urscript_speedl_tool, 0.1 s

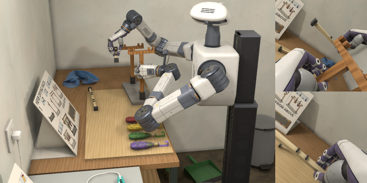R -134 544 1976, -4 100 -2, -99 -4 -16, 7, tips 15 33 125, 21 55 126, 5 54 126, -12 54 122, -28 50 109. L 12 595 1901, -26 12 96, 96 -5 27, 15, tips 12 -31 125, 25 -60 128, 4 -61 126, -12 -76 122, -27 -77 110. Base. Camera 827, -1 37 93, 100 2 0

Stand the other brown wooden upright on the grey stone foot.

speedl(in_tool([0.000, 0.000, 0.000, 0.00, 0.00, 0.00]), a=5) # right
rq_move(255) # right
set_thumb([0.000, 0.000, 0.000]) # right
set_index([0.000, 0.000, 0.000]) # right
set_middle([0.000, 0.000, 0.000]) # right
set_ring([0.000, 0.000, 0.000]) # right
set_little([0.000, 0.000, 0.000]) # right
speedl(in_tool([-0.020, -0.011, 0.000, 0.00, 0.00, 0.00]), a=5) # left
rq_move(255) # left
set_thumb([0.000, 0.000, 0.000]) # left
set_index([0.000, 0.000, 0.000]) # left
set_middle([0.000, 0.000, 0.000]) # left
set_ring([0.000, 0.000, 0.000]) # left
set_little([0.000, 0.000, 0.000]) # left
set_base([0.000, 0.000, 0.00])
